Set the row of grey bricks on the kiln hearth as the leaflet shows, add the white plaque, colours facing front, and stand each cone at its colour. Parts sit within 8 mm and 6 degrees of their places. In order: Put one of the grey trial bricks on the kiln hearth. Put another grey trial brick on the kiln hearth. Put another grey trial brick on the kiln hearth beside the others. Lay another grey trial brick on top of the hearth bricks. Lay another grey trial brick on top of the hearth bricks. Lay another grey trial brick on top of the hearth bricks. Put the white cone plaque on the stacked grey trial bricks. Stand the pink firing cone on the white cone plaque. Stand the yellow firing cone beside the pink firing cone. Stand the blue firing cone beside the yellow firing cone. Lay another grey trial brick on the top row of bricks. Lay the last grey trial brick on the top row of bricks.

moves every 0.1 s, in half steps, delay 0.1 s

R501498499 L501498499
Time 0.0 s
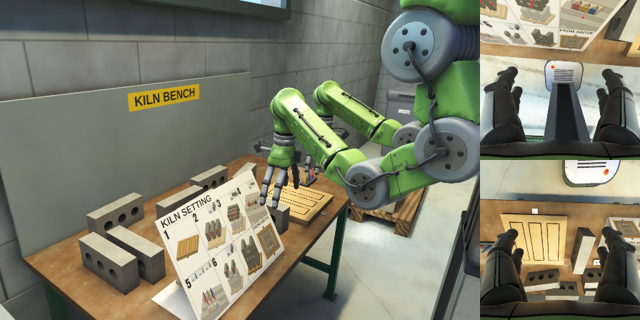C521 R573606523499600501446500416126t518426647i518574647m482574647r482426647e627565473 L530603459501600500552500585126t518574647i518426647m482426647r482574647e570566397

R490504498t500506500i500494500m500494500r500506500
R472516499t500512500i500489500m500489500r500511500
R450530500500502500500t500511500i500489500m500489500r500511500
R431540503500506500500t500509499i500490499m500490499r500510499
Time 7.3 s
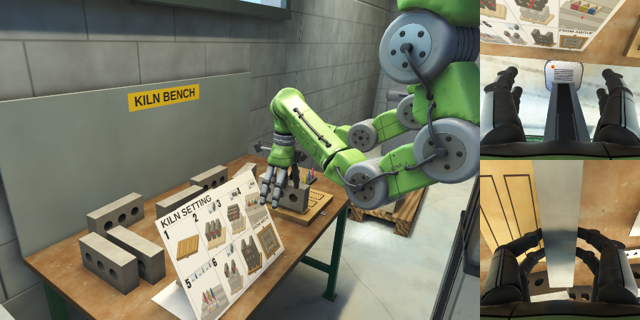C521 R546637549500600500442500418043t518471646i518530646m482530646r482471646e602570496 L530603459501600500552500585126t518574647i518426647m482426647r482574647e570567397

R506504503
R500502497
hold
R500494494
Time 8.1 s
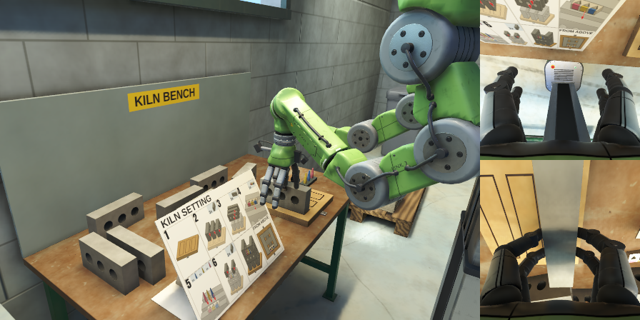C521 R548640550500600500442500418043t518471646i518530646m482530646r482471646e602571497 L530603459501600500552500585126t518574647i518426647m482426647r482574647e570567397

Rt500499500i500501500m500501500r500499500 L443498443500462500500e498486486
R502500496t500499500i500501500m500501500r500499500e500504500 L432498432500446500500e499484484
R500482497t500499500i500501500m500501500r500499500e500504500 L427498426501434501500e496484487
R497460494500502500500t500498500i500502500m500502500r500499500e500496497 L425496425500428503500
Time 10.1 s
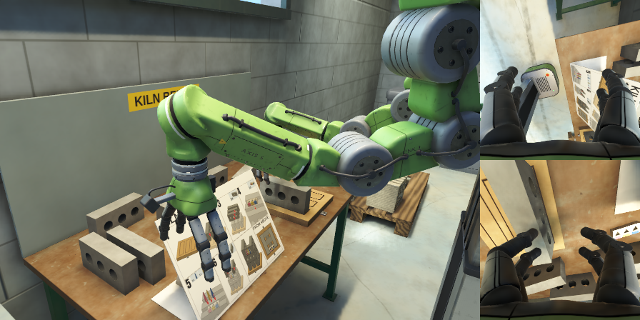C521 R532629542499600501428500431065t518459646i518540646m482540646r482459646e595567496 L478591372500600502433499574126t518574647i518426647m482426647r482574647e552550383

L499480443
L501488466
L502492482
L503494492
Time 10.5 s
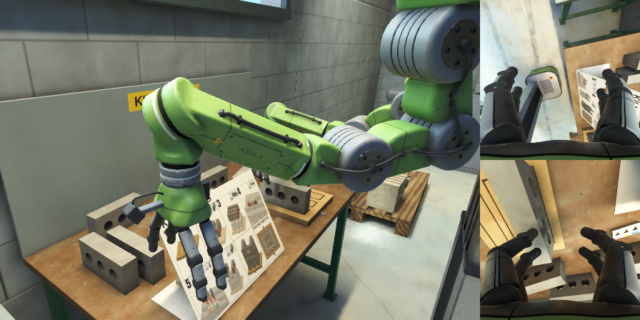C521 R532628542499600501428500431065t518459646i518540646m482540646r482459646e595567496 L477587359500600501433499574126t518574647i518426647m482426647r482574647e549547379

hold
hold
hold
hold
hold
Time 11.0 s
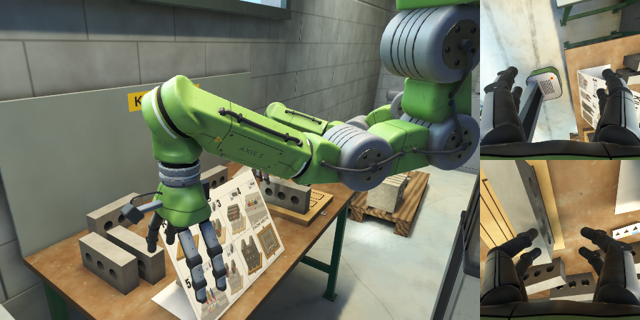C521 R532628542499600501428500431065t518459646i518540646m482540646r482459646e595567496 L477586358500600501433499574126t518574647i518426647m482426647r482574647e549546379

L504498499
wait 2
L504498502
hold
L503498500
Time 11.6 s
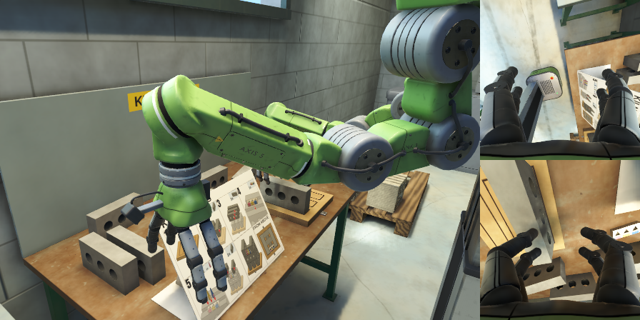C521 R532628542499600501428500431065t518459646i518540646m482540646r482459646e595567496 L478586358500600501433499574126t518574647i518426647m482426647r482574647e549546379

B504501494
B512502484
B522504473
B530505463
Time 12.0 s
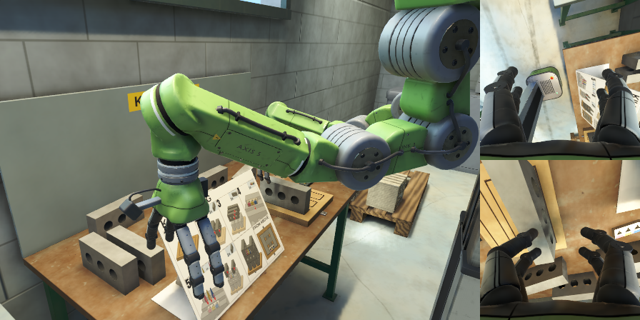C521 R534628545499600502426500433065t518459646i518540646m482540646r482459646e594567499 L474585362500600501435499576126t518574647i518426647m482426647r482574647e543546384

B538506454
B544507446
B549507439
B551507435
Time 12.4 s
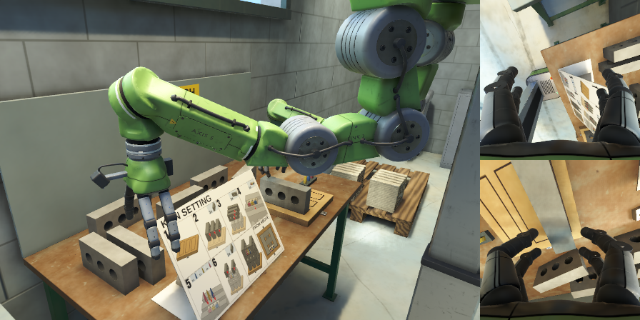C521 R536628564499600501417500444065t518459646i518540646m482540646r482459646e590567510 L451586391500600501447499585126t518574647i518426647m482426647r482574647e522546404

B554508432
B554508432
B553507434
B550507437
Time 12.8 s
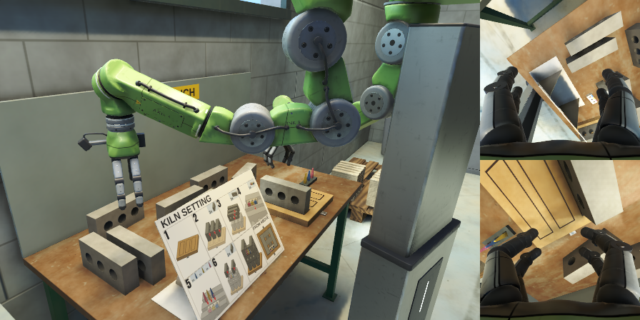C521 R546628588499600502408500462065t518459646i518540646m482540646r482459646e588567524 L428586436500600501465500594126t518574647i518426647m482426647r482574647e500546434

R504498500 B547507442
B541506449
B534505458
B526505467
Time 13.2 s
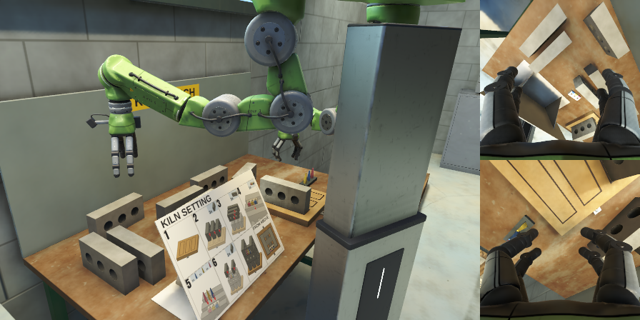C521 R558629606500600501403500478065t518459646i518540646m482540646r482459646e588567535 L416586476501600500480500598126t518574647i518426647m482426647r482574647e488546459

B517504478
B508502489
hold
hold
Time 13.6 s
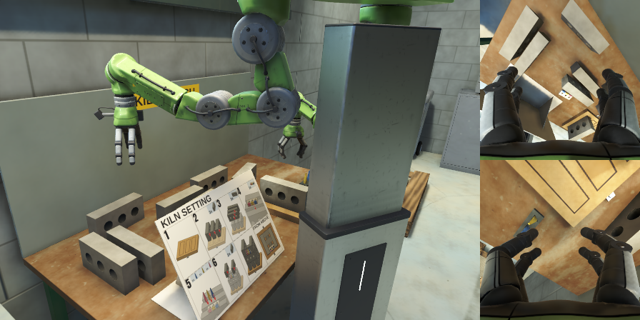C521 R562629612500600501401500483065t518459646i518540646m482540646r482459646e589568537 L413586490501600500486500599126t518574647i518426647m482426647r482574647e485546466

hold
hold
hold
hold
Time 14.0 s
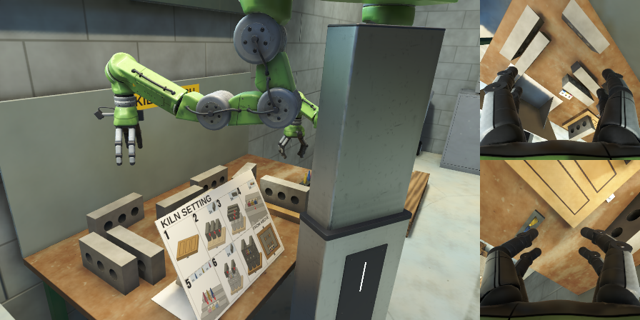C521 R563628610500600502401500483065t518459646i518540646m482540646r482459646e589567538 L414586488500600501486499599126t518574647i518426647m482426647r482574647e485546466

hold
hold
hold
hold
